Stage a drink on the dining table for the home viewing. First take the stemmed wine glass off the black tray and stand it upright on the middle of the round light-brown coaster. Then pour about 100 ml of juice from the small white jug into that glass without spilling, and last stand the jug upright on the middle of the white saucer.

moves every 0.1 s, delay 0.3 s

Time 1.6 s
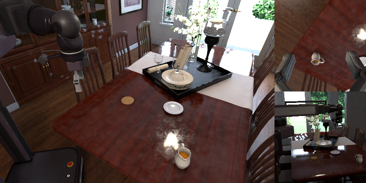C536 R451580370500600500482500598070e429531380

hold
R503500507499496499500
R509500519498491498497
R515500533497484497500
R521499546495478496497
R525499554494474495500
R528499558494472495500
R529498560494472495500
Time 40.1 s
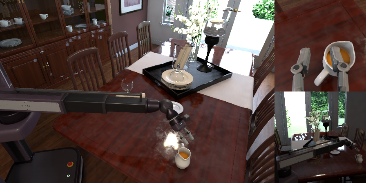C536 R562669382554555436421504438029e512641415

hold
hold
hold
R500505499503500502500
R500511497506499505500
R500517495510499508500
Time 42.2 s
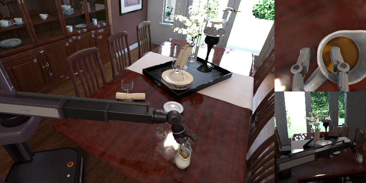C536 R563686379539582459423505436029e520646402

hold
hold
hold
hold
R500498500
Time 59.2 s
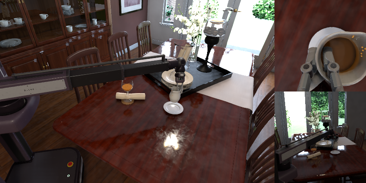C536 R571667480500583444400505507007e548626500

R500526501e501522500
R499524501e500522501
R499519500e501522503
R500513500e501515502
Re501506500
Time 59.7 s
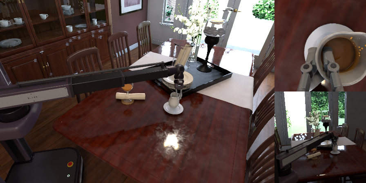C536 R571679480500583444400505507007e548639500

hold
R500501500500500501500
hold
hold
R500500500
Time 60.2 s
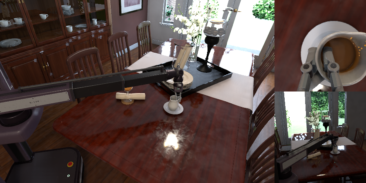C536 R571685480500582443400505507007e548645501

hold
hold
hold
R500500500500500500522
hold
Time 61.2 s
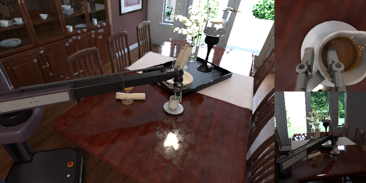C536 R571685480500582443400505507024e548645501

R500494501495500501500
R500489501490500501500
R500482502484501501500
R498475502479501502500
R496469501476501502500
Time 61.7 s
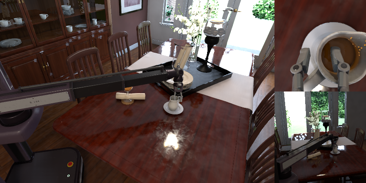C536 R571684480499580440400504507030e548645502

R487467494476501502510
R471472483481501502500
R459481475488501501527
R459490474494500500500
R466496478498500500524
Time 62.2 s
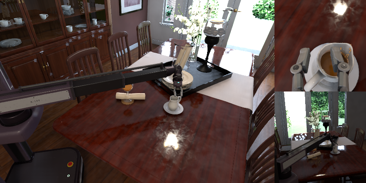C536 R569671480497553415400504507031e548645513

R475499484
R483500489
R492500495
hold
hold
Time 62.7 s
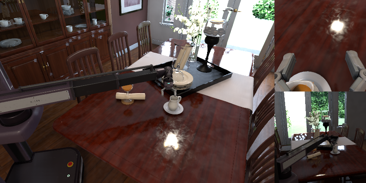C536 R550666468496543410400505507069e529645504

hold
hold
hold
hold
hold
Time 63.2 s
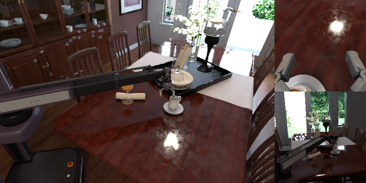C536 R548666467496543410400504507069e527645502

hold
hold
hold
hold
hold
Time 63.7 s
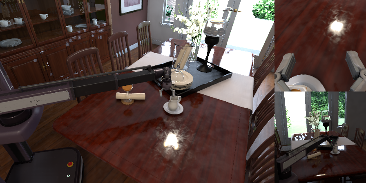C536 R548666467496543410400504507069e527645502

hold
hold
hold
hold
hold
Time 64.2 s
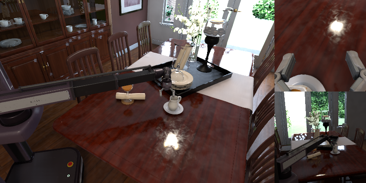C536 R548666467496543410400504507069e527645502

hold
hold
hold
hold
hold
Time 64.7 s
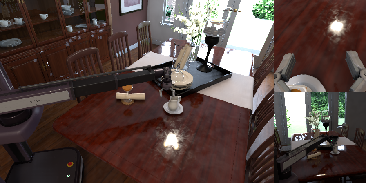C536 R548666467496543410400504507069e527645502

done
